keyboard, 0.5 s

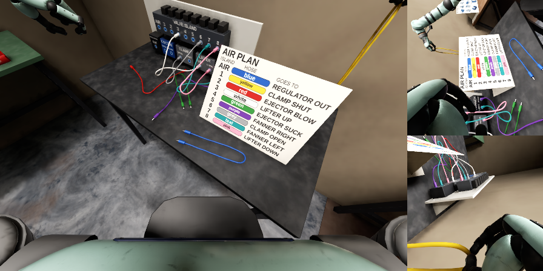R 485 117 456, 27 85 46, -82 -6 57, 0, tips 14 31 91, 16 44 92, 5 38 53. L -289 140 352, 1 91 42, -100 0 0, 12, tips 14 -22 90, 14 -57 91, 6 -36 62. Base. Head 0 52. Camera 517, 0 85 52, 100 0 0

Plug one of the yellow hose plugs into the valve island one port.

R> d13 r9 s39 k1 e2 l1 thumb 1 3 -3 index 1 -3 -2
